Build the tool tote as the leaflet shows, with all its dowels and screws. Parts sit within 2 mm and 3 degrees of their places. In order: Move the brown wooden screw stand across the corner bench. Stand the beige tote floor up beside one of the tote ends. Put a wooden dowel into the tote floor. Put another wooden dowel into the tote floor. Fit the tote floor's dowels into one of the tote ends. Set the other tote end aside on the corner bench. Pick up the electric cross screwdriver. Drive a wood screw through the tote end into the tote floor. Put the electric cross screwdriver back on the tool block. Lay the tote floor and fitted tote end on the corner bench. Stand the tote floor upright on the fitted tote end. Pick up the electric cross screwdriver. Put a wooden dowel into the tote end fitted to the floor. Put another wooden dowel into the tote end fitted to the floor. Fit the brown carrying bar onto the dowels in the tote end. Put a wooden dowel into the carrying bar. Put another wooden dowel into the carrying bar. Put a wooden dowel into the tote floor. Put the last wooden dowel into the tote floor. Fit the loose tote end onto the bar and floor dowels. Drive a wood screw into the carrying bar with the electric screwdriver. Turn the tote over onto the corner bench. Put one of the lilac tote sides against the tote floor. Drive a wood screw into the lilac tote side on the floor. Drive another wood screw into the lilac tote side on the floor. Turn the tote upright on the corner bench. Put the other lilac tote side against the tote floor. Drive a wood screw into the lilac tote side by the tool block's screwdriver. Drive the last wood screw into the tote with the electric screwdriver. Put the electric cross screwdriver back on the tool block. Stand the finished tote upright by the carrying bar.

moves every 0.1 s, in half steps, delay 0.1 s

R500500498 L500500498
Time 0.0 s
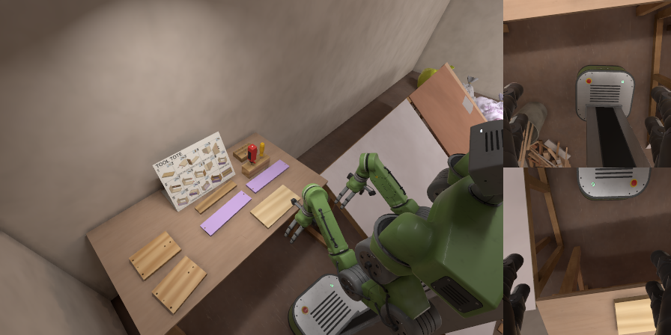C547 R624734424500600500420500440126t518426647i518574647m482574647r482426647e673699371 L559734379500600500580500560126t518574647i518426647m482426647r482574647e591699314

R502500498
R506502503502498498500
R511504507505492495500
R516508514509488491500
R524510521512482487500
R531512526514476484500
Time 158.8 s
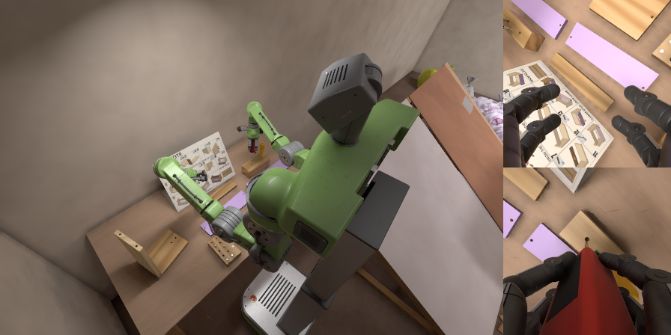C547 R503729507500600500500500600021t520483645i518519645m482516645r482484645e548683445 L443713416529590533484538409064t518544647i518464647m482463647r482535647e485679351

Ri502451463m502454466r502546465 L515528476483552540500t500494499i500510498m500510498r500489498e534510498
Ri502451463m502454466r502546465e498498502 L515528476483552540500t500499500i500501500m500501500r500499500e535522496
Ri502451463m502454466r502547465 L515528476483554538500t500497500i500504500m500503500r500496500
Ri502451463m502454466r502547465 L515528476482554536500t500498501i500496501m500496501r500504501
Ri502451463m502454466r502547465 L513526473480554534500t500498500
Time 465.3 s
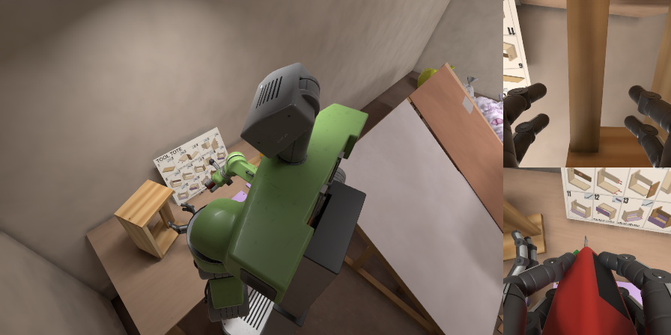C547 R456722428452585523553508584021t519482645i518519646m482516645r482484645e553693384 L416745397408500539461500408085t519551647i518450647m482450647r482550647e485709306

Ri510450464m507452461r508548462 L454500519
Ri510450464m507452461r508548462 L451500522
Ri510450464m507452461r508548462 L453500521
Ri510450464m507452461r508548462 L456500517
Ri510450464m507452461r508548462 L464500514
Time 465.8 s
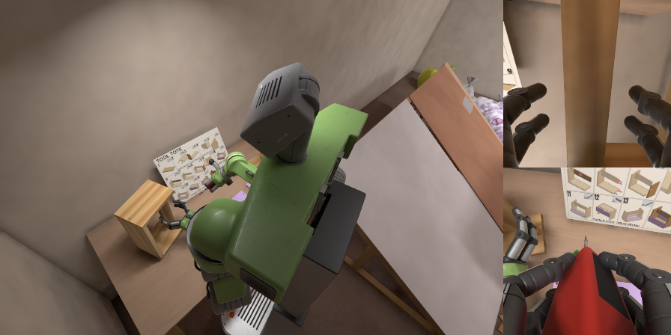C547 R456722428452585523553508584021t519482645i518519646m482516645r482484645e553693384 L403746403408500539461499408085t519551647i518450647m482450647r482550647e483709314

Ri510450464m507452461r508548462 L475498509
Ri510450464m507452461r508548462 L487498505
Ri510450464m507452461r508548462 L496498500
Ri510450464m507452461r508548462
Ri510450464m507452461r508548462
Ri510450464m507452461r508548462
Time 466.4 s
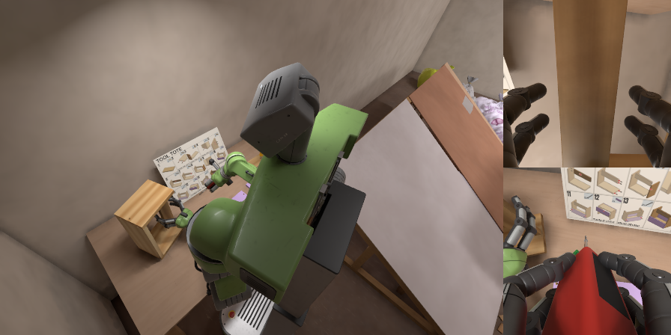C547 R456722428452585522553508584021t519482645i518519646m482516645r482484645e553693384 L398746405408500539461500408085t519551647i518450647m482450647r482550647e481709317

Ri510450464m507452461r508548462 Lt500493500i500504500m500505500r500495500
Ri510450464m507452461r508548462 Lt500488500i500510500m500510500r500490500
Ri510450464m507452461r508548462 Lt500488500i500511500m500512500r500488500
Ri510450464m507452461r508548462 Li500511500m500512500r500488500
Ri510450464m507452461r508548462 Lt500494500i500512500m500512500r500488500
Ri510450464m507452461r508548462 Lt500491500i500512500m500512500r500488500
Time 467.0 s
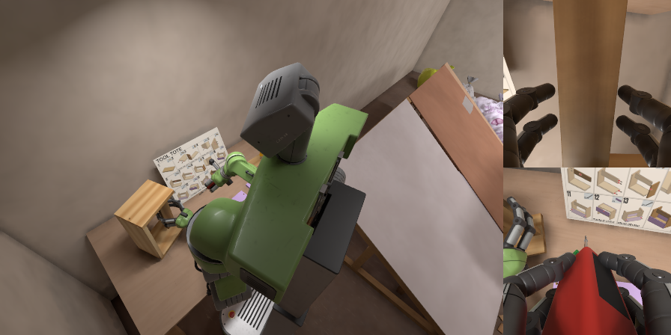C547 R456722428452585522553508584021t519482645i518519646m482516645r482484645e553693384 L398746405408500539461500408062t519538647i518460647m482461647r482539647e481709317

Ri510450464m507452461r508548462 Lt500488500i500512500m500512500r500488500
Ri510450464m507452461r508548462 Lt500494500i500501500m500501500r500499500
Ri510450464m507453461r508548462 Lt500487496i500522494m500522494r500479494
Ri510450464m507453461r508548462 Lt500472489i500543481m500543481r500458482
Ri510450464m507452461r508548462 Lt500460480i500557466m500557466r500444467
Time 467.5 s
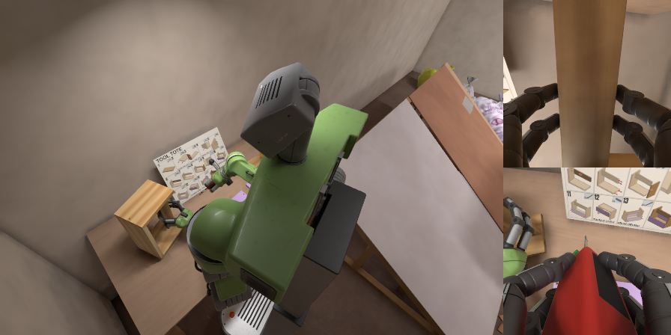C547 R456722428452585522553508584021t519482645i518519646m482516645r482484645e553693384 L398746405408500539461500408050t519532647i518467647m482467647r482533647e481709317

Ri510450464m507453461r508548462 Lt500460482i500555468m500555468r500445469
Ri510450464m507453461r508548462 Lt500461482r500446469
Ri510450464m507453461r508548462
Ri510450464m507453461r508548462
Ri510450464m507453461r508548462
Ri510450464m507453461r508548462
Ri510450464m507453461r508548462
Ri510450464m507453461r508548462
Ri510450464m507453461r508548462
Ri510450464m507453461r508548462
R500492498502498500500i510450464m507453461r508548462
R495482495506492499500i510450464m507453461r508548462
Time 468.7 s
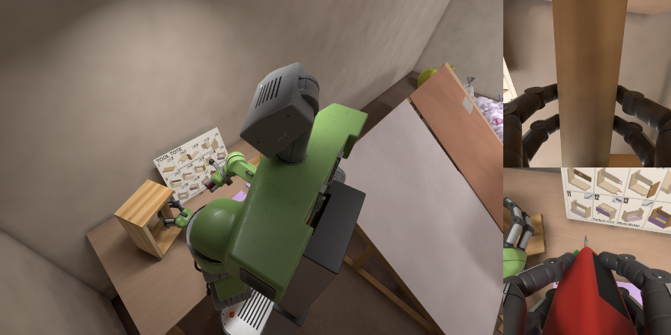C547 R456722428452585522553508584021t519482645i518519646m482516645r482484645e553693384 L398746405408500539461499408048t519531646i518468646m482468646r482532646e481709317

R487466494513484495500i510450464m507453461r508548462e480508514
R477446493519472494500i510450464m507453461r508548462e465510520
R469432492525464493500i510450464m507453461r508548462e453504525
R463426490529458489500i510450464m507453461r508548462e449494526
R461430487532456488500i510450464m507453461r508548462e443492524
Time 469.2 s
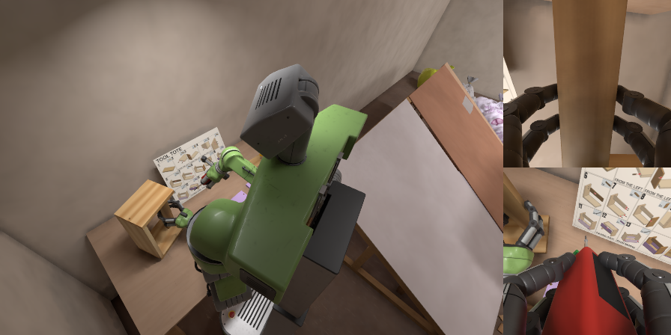C547 R450710427450583525533492594021t519482645i518519646m482516645r482484645e547694387 L398746405408500539461500408048t519531646i518468646m482468646r482532646e481709317

R459432487532456488500i510450464m507453461r508548462e441486519
R457436487532456488500i510450464m507453461r508548462e440484517
R455438485532458488500i510450464m507453462r508548462e440480515 Le500498502
R456442483532458488500i510450464m507453462r508548462
R458442483532458486500i510450464m507453462r508548462
